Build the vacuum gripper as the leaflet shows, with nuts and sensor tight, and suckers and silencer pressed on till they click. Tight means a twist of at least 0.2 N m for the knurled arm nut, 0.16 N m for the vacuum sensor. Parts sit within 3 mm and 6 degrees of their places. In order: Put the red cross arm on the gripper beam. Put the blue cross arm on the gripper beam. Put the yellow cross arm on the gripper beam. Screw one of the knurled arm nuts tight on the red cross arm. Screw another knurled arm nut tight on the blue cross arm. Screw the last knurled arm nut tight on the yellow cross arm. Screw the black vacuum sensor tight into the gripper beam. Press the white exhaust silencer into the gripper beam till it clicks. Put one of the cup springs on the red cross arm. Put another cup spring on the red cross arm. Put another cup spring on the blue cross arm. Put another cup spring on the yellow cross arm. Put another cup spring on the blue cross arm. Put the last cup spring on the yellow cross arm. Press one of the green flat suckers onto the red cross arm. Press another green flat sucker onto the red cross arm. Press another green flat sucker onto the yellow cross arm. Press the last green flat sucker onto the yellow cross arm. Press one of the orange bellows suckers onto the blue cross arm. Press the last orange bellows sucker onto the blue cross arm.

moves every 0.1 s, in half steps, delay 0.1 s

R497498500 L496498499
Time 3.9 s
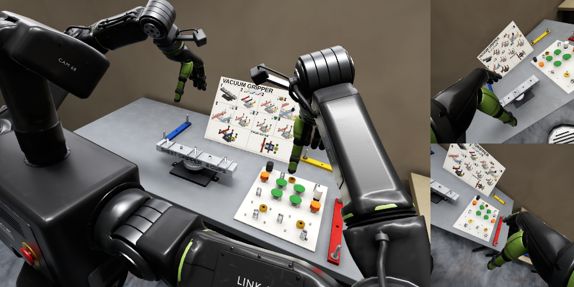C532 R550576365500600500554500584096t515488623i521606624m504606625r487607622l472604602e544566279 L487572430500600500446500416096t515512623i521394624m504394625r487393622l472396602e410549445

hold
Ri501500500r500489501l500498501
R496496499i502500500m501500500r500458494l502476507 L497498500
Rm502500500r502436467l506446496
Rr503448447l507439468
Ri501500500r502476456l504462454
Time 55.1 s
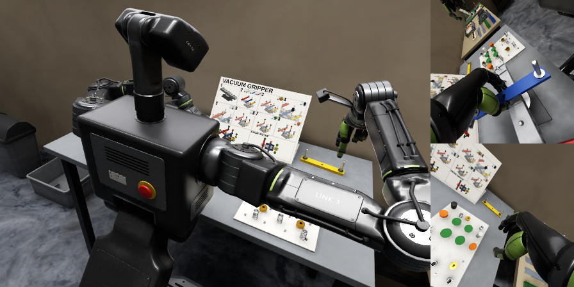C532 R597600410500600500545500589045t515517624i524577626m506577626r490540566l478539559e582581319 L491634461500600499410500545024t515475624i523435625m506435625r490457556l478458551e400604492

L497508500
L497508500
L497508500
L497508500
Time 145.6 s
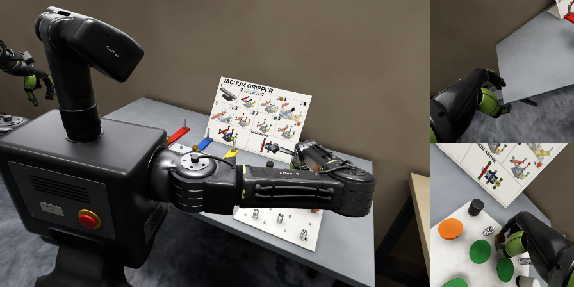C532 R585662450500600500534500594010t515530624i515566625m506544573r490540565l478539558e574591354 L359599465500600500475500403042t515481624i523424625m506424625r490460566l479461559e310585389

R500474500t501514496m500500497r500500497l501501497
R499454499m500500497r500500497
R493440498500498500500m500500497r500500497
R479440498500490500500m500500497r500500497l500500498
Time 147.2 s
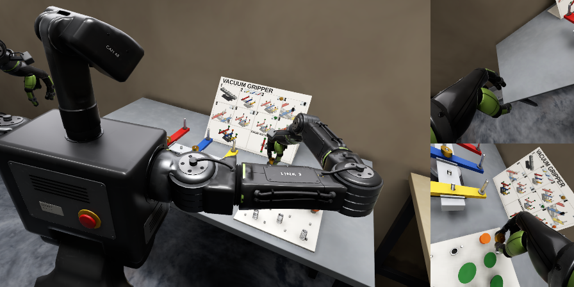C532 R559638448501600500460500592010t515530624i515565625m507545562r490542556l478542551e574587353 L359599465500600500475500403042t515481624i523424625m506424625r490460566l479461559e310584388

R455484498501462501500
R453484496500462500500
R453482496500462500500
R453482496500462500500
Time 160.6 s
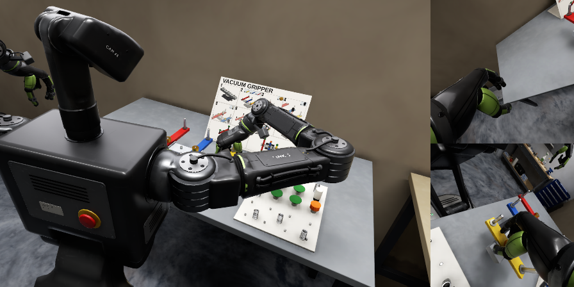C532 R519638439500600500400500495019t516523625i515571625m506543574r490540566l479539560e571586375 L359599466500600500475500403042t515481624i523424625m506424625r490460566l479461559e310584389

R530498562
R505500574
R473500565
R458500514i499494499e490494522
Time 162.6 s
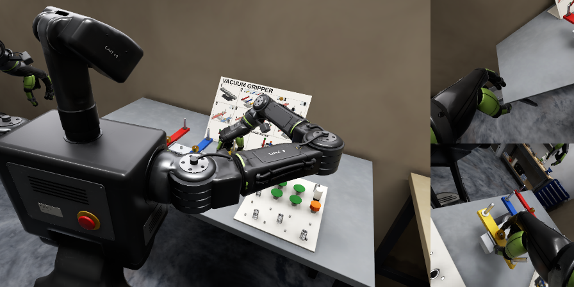C532 R520638452500600500400500494020t515523625i516572625m506543574r490540566l479539560e567587387 L359599465500600500475500403042t515481624i523424625m506424625r490460566l479461559e310584388

R464498460t500498500i499500500e510492478
R498496453i500501500e514492465
R525498474t502499500e510498475
R523498490t507502500i500501500e505502487
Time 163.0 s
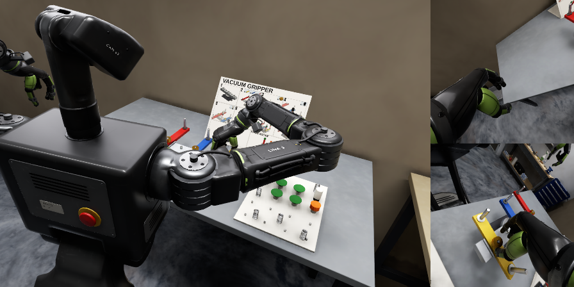C532 R518638446500600501400500495023t513520625i515572626m506543574r490540566l479539560e569585383 L359600465500600500475500403042t515481624i523424625m506424625r490460566l479461559e310584388

R510498499t502501500
hold
hold
hold
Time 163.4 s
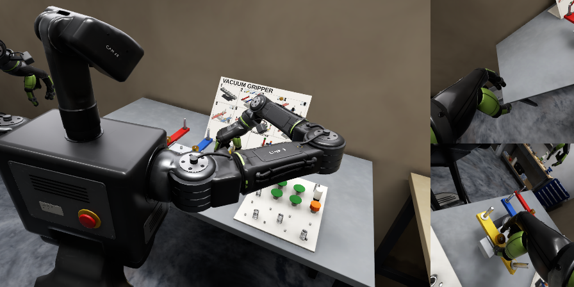C532 R519638447500600500400500495022t516521625i515572626m506543574r490540566l479539560e569585382 L359600466500600500475500403042t515481624i523424625m506424625r490460566l479461559e310584388

hold
Rt500501500i500499500
hold
Rt500505500i500494500
Rt499505500
Rt499505500i499494500
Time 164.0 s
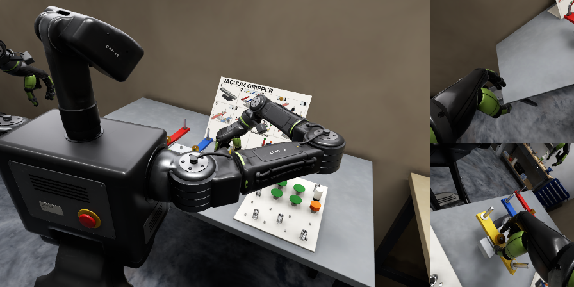C532 R519638446500600500400500495016t516525625i515568626m506543574r490540566l479539560e569585382 L359600466500600500475500403042t515481624i523424625m506424625r490460566l479461559e310584388

Rt500505500i500494500
Rt500505500i500494500
Rt500505500i500498500
Rt500506498i501492497l500500499
Rt501518494i503480493m500500497r500500498l500500498
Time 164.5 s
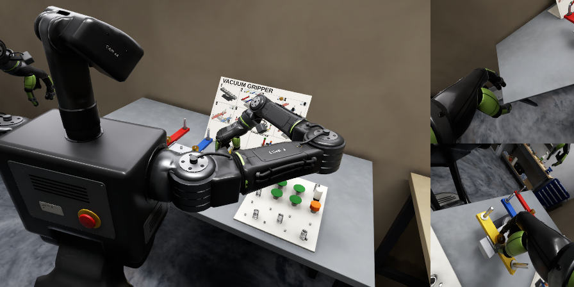C532 R519638446500600500400500495010t515529624i515564625m506543574r490540566l479539559e569585382 L359599466500600500475500403042t515481624i523424625m506424625r490460566l479461559e310584388

Rt503528489i505470487r500500497l501500497
Rt503530488i506469486m500500497
R503498497500512500500m500500497r500500497l501501497
R502498496500532500500i504469486m500500497r500500497
R502498496500546500500m500500497l500500498
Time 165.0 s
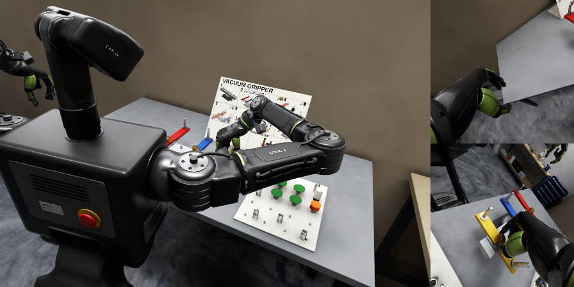C532 R519638446500600500400500506009t513530624i516563625m506544569r490540562l479540556e570586380 L359600466500600500475500403042t515481624i523424625m506424625r490460566l479461559e310584388

R501498499500550500500t506530488m500500497r500500497l500500498
R501498499500550500500
R503498500503550500500t510530488m500500497r500500497l500501498
R503498500503550500500t513530488m500500497r500501498l500501498
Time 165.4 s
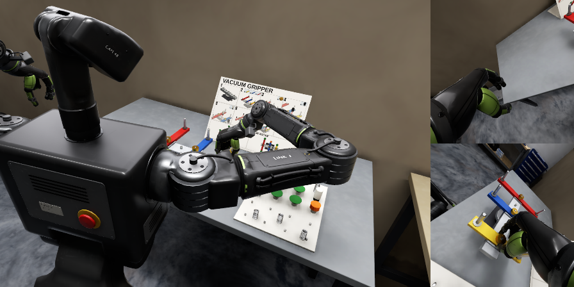C532 R519638446500600500409500541007t507531623i518562625m506544566r491540559l479540553e572586371 L359599465500600500475500403042t515481624i523424625m506424625r490460566l479461559e310584388

R504498502501550499500e506488468
R504498502500544500500t517530488m500501498r499501499l500501499
R504496502500532500500t519530488r499501499l500501499
R503500500500488500500t521530488m500501499
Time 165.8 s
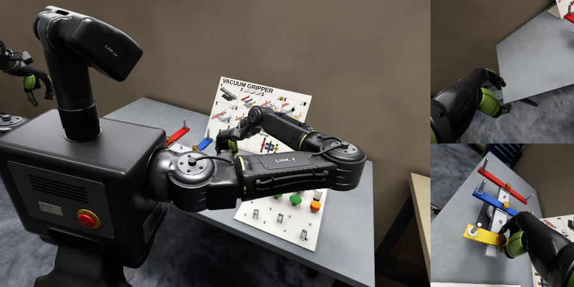C532 R518638446500600500425500566007t504531623i518561625m506544563r490541557l478541552e573584366 L359599465501600500475500403042t515481624i523424625m506424625r490460566l479461559e310584388

Rt523531487r500501499
hold
hold
Rt522532486i503472487r500502499
Rt513518495i500483494r500501500
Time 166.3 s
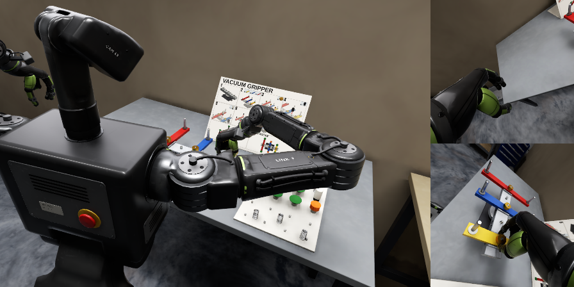C532 R518638446500600500418500558008t507530623i518562625m506545563r490542556l478542551e573584368 L359600465500600500475500403042t515481624i523424625m506424625r490460566l479461559e310584388

R501500499501502499500t501502500i500498500r500499500
Rt500499500i501502500
Rt501497500i501504500r500499500
Rt504491500i500509500m500499502r500500502l500499501
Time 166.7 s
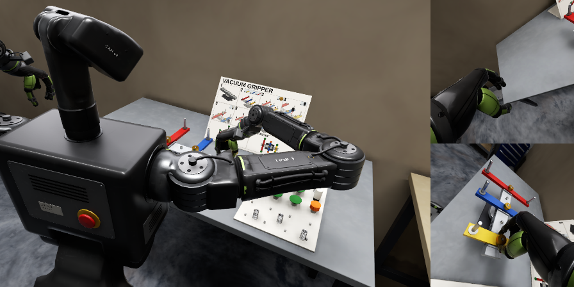C532 R518638446500600501419500558011t505528624i518564626m506545563r490541556l478542551e573584368 L359599465500600500475500403042t515481624i523424625m506424625r490460566l479461559e310584388

Rt508489500i499512499m500499506r500499502l500499504
Rt507493501i498510500m500498507r500499506l500499503
Rt505498501i498503500m500499507r500499504l501499505
R501486499t502501500i498499500m500500506l500500503
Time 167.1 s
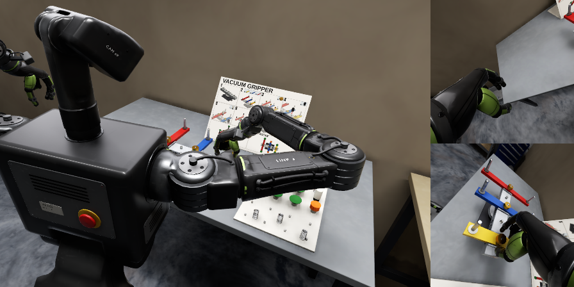C532 R518638446500600501419500559026t513518624i516576625m506543569r490540560l478540554e573584368 L359599465500600500475500403042t515481624i523424625m506424625r490460566l479461559e310584388

R506464500t502502500r500500502l500500503
R518448505500504500500r500501504l500499503
R535450512499514499500t501500500
R552462518500524500500r500500502
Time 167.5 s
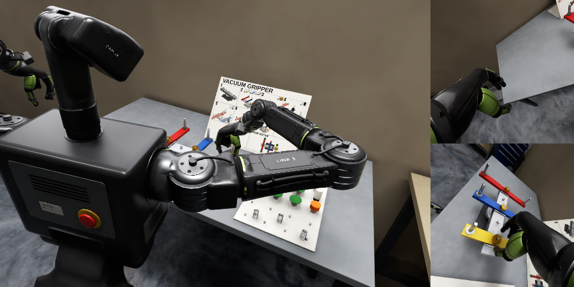C532 R521631447500600501420500561023t515520624i515574625m506543574r490540564l478539559e573583366 L359599465500600500475500403042t515481624i523424625m506424625r490460566l479461559e310584388

R564476523500532500500r500499501
R574492525500536500500t500499500i500501500
R579506528500536500500
R579522528500536500500
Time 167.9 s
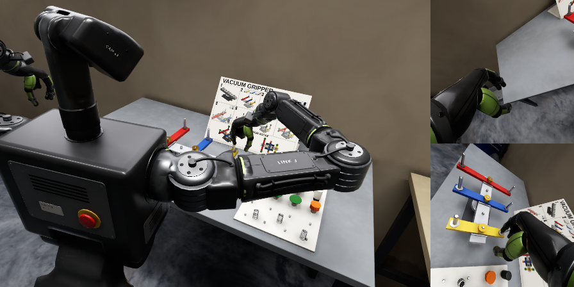C532 R535627452500600500437500578024t515519624i515574625m506543574r490540566l478539559e574583363 L359599465500600500475500403042t515481624i523424625m506424625r490460566l479461559e310584388

R577532528501536499500e500502497
R575542526500536497500t500499500e500500497
R574548525501536499500
R570550523500536500500
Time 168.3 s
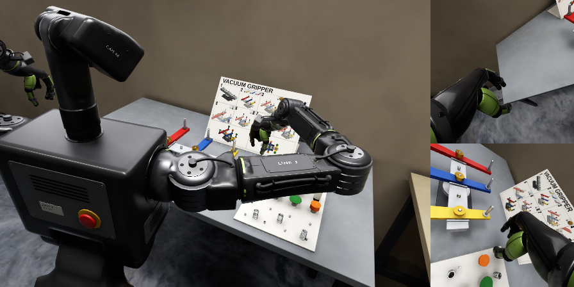C532 R552635458501600500460501592025t515519624i515575625m506543574r490540566l478539559e574584363 L359599465500600500475500403042t515481624i523424625m506424625r490460566l479461559e310585389

R561548520500534500500
R545542516501526499500
R531538510
R517528504
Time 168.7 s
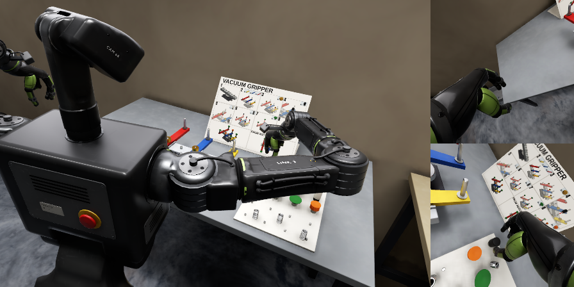C532 R564645462500600500481500598026t515519624i515575625m506543574r490540566l478539559e574586365 L359599465500600500475500403042t515481624i523424625m506424625r490460566l479461559e310585389

R507514502
hold
R499498499500502500500
hold
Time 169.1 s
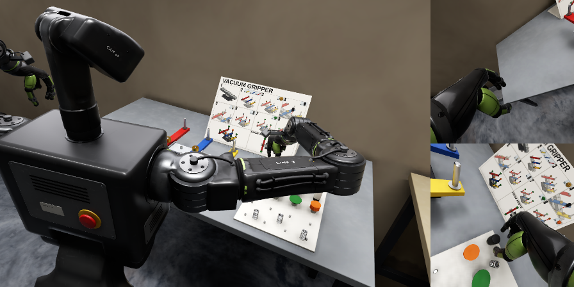C532 R565648463501600500481500598026t515519624i515575625m506543574r490540566l478539559e573587366 L359599465500600500475500403042t515481624i523424625m506424625r490460566l479461559e310585389

hold
R500512500
R499526501
R499530501
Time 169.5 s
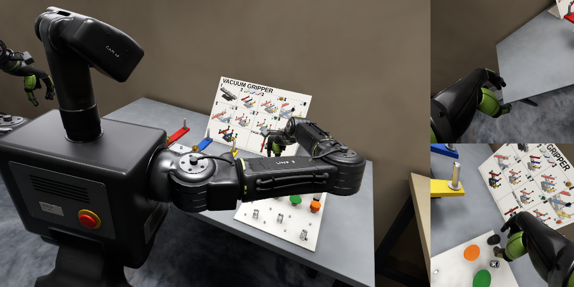C532 R565650463501600500482500598026t515519624i515575625m506543574r490540566l478539559e573588367 L359599465500600500475500403042t515481624i523424625m506424625r490460566l479461559e310585389

R501526501
R501516499
R499506499
R499500499
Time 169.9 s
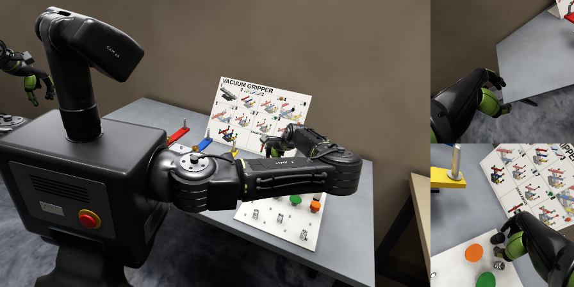C532 R565655463501600500482500598026t515519624i515575625m506543574r490540566l478539559e573589367 L359599465500600500475500403042t515481624i523424625m506424625r490460566l479461559e310585389

hold
Rt500504500i500496500
hold
hold
Rt500503500i500497500
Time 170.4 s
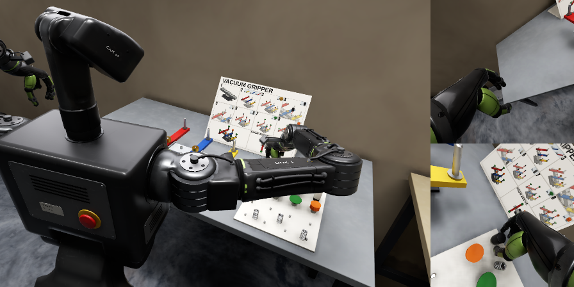C532 R565655463501600500482500598020t515522624i515571625m506543574r490540566l478539559e573589367 L359599465500600500475500403042t515481624i523424625m506424625r490460566l479461559e310585389

Rt500503500i500496500
Rt500504500i500496500
Rt500504500i500496500
Rt500504500i500495500
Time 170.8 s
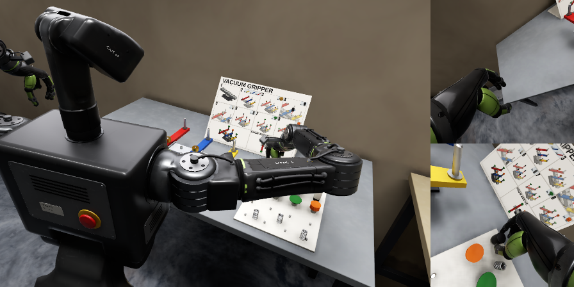C532 R565655463501600500482500598015t515526624i515568625m506543574r490540566l478539559e573589367 L359599465500600500475500403042t515481624i523424625m506424625r490460566l479461559e310585389

Rt500504500i500495500
Rt500501500i500498500
Rt501505498i501494498m500500499r500501499l501500499
Rt501510497i502490497m500500497r500500497l501500497
Rt501511497i501490497
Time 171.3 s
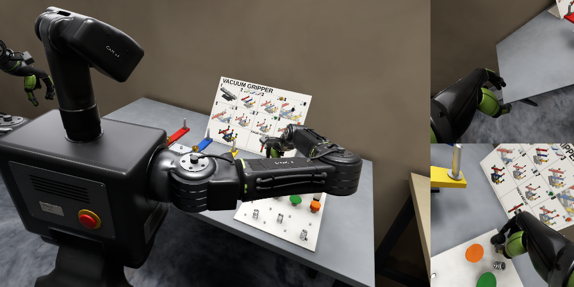C532 R565655463501600500482500598013t515527624i515566625m506543573r490540565l479539559e573589367 L359599465500600500475500403042t515481624i523424625m506424625r490460566l479461559e310585389

R500488500i501490497m500500497r500500497
R499476499m500500497r500500497l501501497
R489458497500498500500m500500497
R479446495500494500500m500500497r500500497
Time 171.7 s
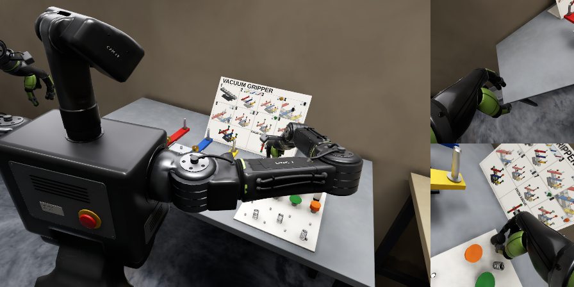C532 R565652463501600500482500598012t515527624i515565625m507543569r491540561l479540555e573588367 L359599466500600500475500403042t515481624i523424625m506424625r490460566l479461559e310585389

R469442496501482499500m500500497r499500497l500500498e500482497
R462446494500468500500e498482504
R455444492500462500500m500500497r500501498l500500498
R448442491500462500500
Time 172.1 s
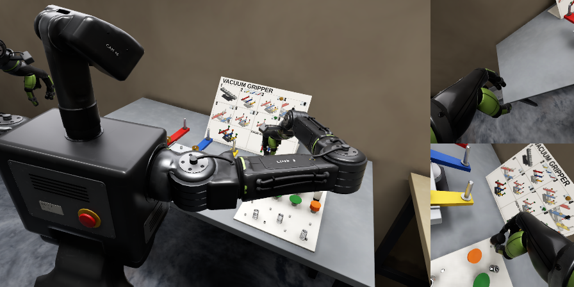C532 R558641462501600500466500594012t515527624i515565625m507544566r490540559l479540553e573585366 L359600465500600500475500403042t515481624i523424625m506424625r490460566l479461559e310584388

R444438489500462500500
R444440489499460501500m500501498r499501499l500501499
R442440490499460501500
R441444489500462500500
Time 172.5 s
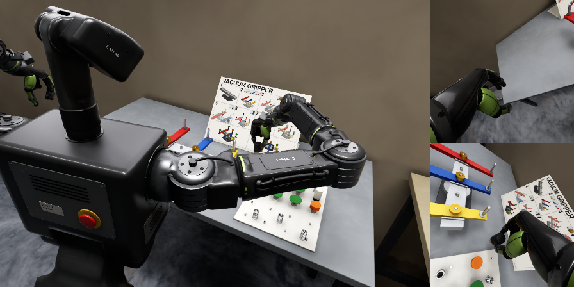C532 R546628460501600500440500580013t515527624i515565625m507544563r490541557l479540552e573582370 L359599465500600500475500403042t515481624i523424625m506424625r490460566l479461559e310584389

R443454487500462500500m500501500r500501499l500501499
R440464487499462501500
R443474487499462501500e490482531
R447482489500462500500
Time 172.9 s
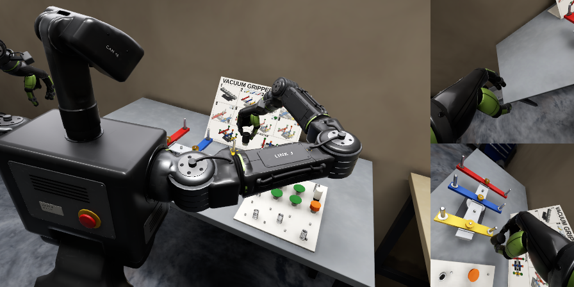C532 R533619458501600500420500560013t515527624i515565625m507545563r490542556l478542551e571579375 L359599465500600500475500403042t515481624i523424625m506424625r490460566l479461559e310584388

R447490489500462500500
R445500490499462501500
R447508489499462501500
R447512489500462500500
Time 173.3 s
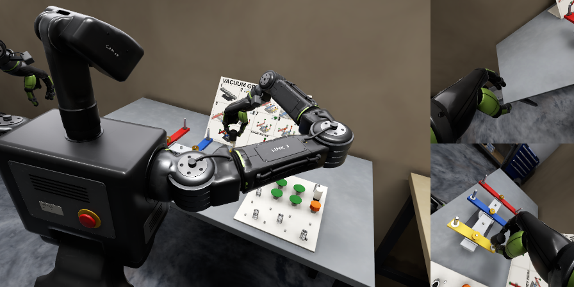C532 R521618456501600500406501534013t515527624i515565625m507545563r490542556l478542551e569579382 L359599465500600500475500403042t515481624i523424625m506424625r490460566l479461559e310584388

R450512489500460500500
R454512491500462500500
R464512493501466501500
R472512493500470503500e484500530
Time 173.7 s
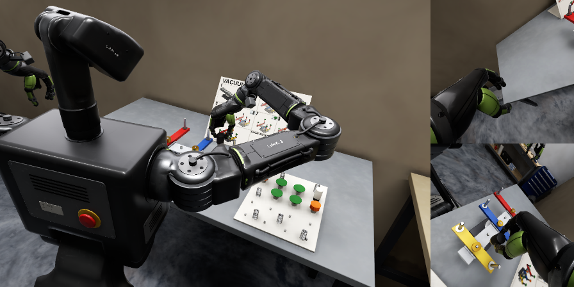C532 R511621455501600501400501506013t515527624i515565625m507545563r490542556l478542551e565580390 L359600466500600500475500403042t515481624i523424625m506424625r490460566l479461559e310584388

R475514493499482501500
R475518493
R485526495
R494528497
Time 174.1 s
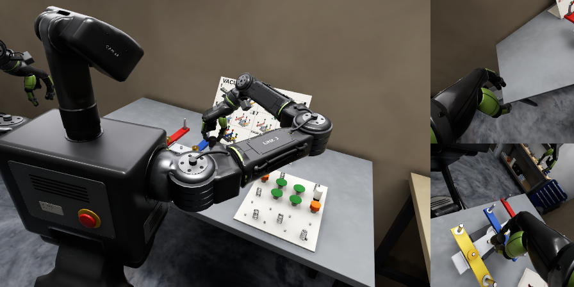C532 R505625454500600500400500495013t515527624i515565625m507545563r490542556l478542551e564581393 L359600466500600500475500403042t515481624i523424625m506424625r490460566l479461559e310584388

R500518497
hold
hold
hold
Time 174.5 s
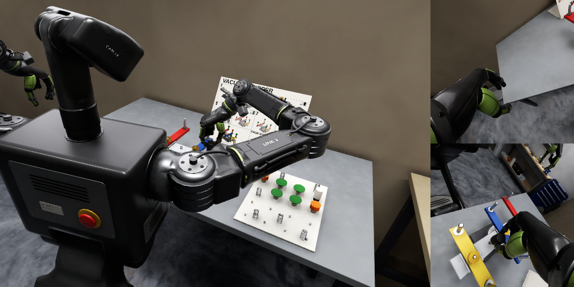C532 R505628454500600500400500495013t515527624i515565625m507545563r490542556l478542551e564582393 L359600466500600500475500403042t515481624i523424625m506424625r490460566l479461559e310584388

R501502499
R501506501
R501508501
R500508500
R501508499
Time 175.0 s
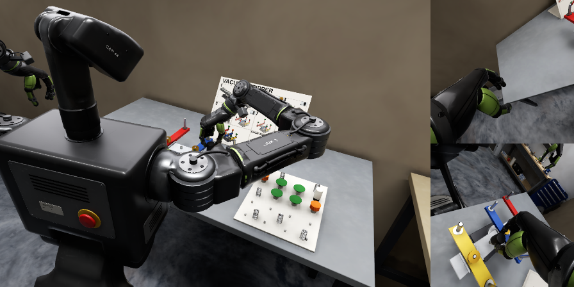C532 R505630454500600500400500495013t515527624i515565625m507545563r490542556l478542551e564583394 L359600466500600500475500403042t515481624i523424625m506424625r490460566l479461559e310584388

R501508499
R501510499
R500510497
R500508497
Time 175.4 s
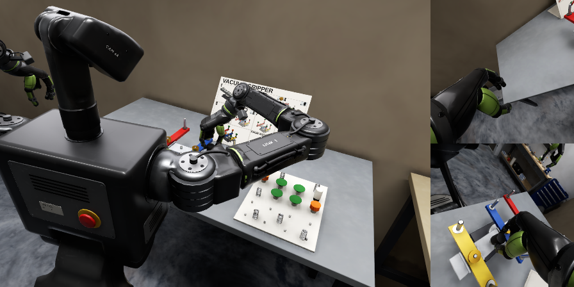C532 R505632454500600500400500495013t515527624i515565625m507545563r490542556l478542551e564584394 L359600466500600500475500403042t515481624i523424625m506424625r490460566l479461559e310584388

R502508496
R503508497
hold
R500498497
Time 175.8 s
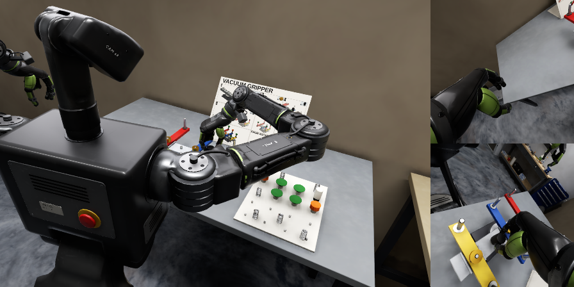C532 R505634454500600501400500495013t515527624i515565625m507545563r490542556l478542551e564585394 L359599465500600500475500403042t515481624i523424625m506424625r490460566l479461559e310584388

hold
hold
Rt500511498r500501499
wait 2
R511494498t500506499i501495499
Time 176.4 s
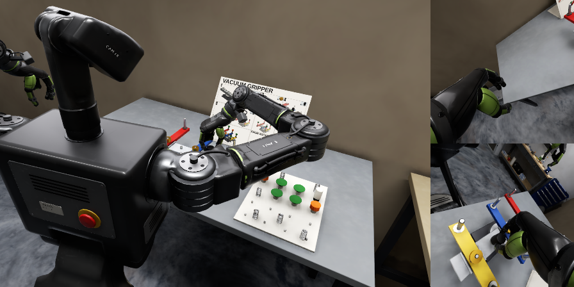C532 R505634454500600500400500495013t515527624i515565625m507545563r490543556l478542551e564585394 L359600466500600500475500403042t515481624i523424625m506424625r490460566l479461559e310584388

R524490500t500501500i500499500
R533490516t500497500i500500499
R538492530501500499500t500492500i500499499
R547496519t500491500i501497499m500499502r500499502l500499501
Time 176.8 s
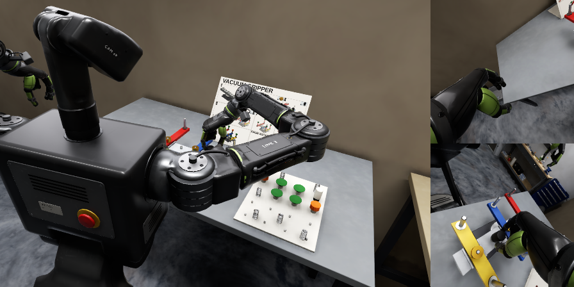C532 R509633456500600500400500495019t515528624i514577626m507545563r490543556l478542550e563585394 L358600465501600500475500403042t515481624i523424625m506424625r490460566l479461559e310584388

R551498497m500499505r500497503l500498505
R535498468m500500506r500498506l500499504
R511498450m500500506r500499504l501498504
R481498455i501502500m499500506l501499504e513492472
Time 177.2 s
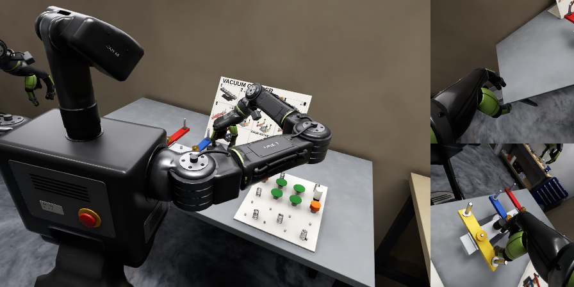C532 R517633454500600501400500495023t515520624i515571625m507545568r490540560l478540554e567586388 L359600466500600500474500403042t515481624i523424625m506424625r490460566l479461559e310584388

R461498476i501503500m499499505r500501504l501499504
R457498507t500499500i500503500l500501503
R466498531i499504500l500500502
R492500545r500500502
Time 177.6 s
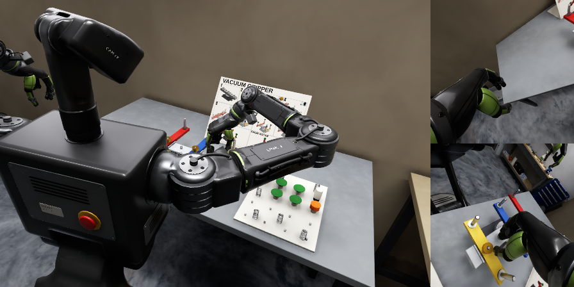C532 R510633451501600500400501494023t515520624i517572625m506544574r490541564l479539559e565585391 L359599465500600500474500403042t515481624i523424625m506424625r490460566l479461559e310585389

R520500549i498501500
R541500527i498496500r500499501
R552500498i499493500
R541500468i500491500
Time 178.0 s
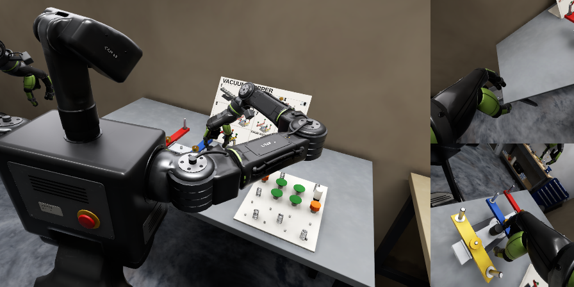C532 R513633458500600501400500495029t515519624i513582625m506544574r490541566l479539560e564585393 L358600466501600500475500403042t515481624i523424625m506424625r490460566l479461559e310585389

R518500446i502489500e522498459
R484500444i502493499e514496471
R460498468e502496496
R456500505i500502500e488496525
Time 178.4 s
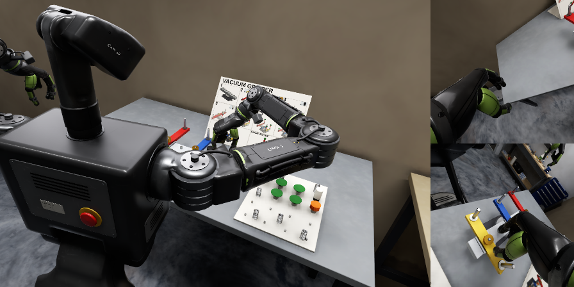C532 R514633450500600501400500495023t515519624i515571625m506543574r490540566l479539560e567585387 L359599465500600500475500403042t515481624i523424625m506424625r490460566l479461559e310585388

R466498534i500503501
R494500546i499506501
R522500551i498504500
R544502528i498497499
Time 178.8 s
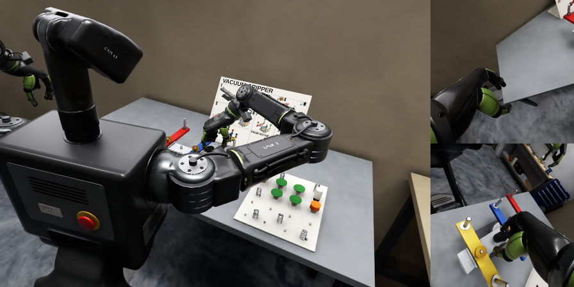C532 R509633455501600500400501494028t515519624i516580626m506544574r490540566l479539560e563585394 L358599465501600500475500403042t515481624i523424625m506424625r490460566l479461559e310585389

R552500498i499493500
R541500468i500491500
R517500447i502489500
R484500444i502493499
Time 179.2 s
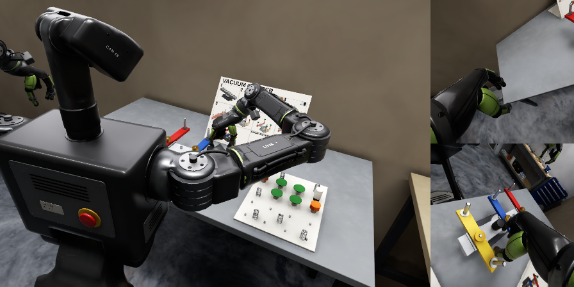C532 R517633456501600501400501496024t515519624i514573625m506543574r490540566l479539560e567586388 L359600466500600500475500403042t515481624i523424625m506424625r490460566l479461559e310585389

R462500467e502492496
R457500504i500501500
R466500534i500503501
R493500549i498506501
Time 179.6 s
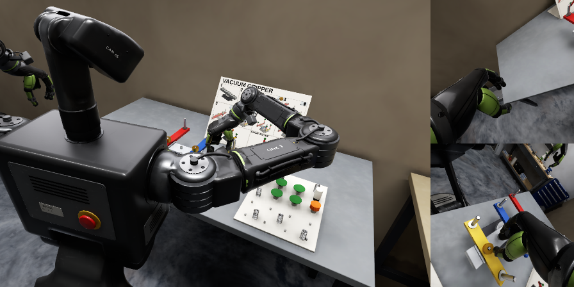C532 R510633450501600500400501494021t515519624i517566624m506543574r490540566l479539560e565585391 L359599465500600500474500403042t515481624i523424625m506424625r490460566l479461559e310585389

R522500556i498506501
R544502530i498498499
R552500498i499494500
R540498466
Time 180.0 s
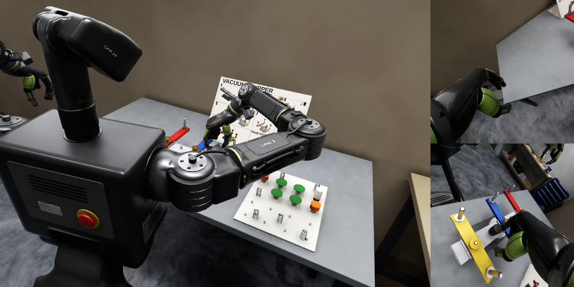C532 R513633459501600500400501495028t515519624i514581626m506544574r490540566l479539560e564585393 L358600466501600500475500403042t515481624i523424625m506424625r490460566l479461559e310585389

R517498447i501492500
R483500445i501494499
R460500468i501500500e502494496
R456498505i500502500e491494519
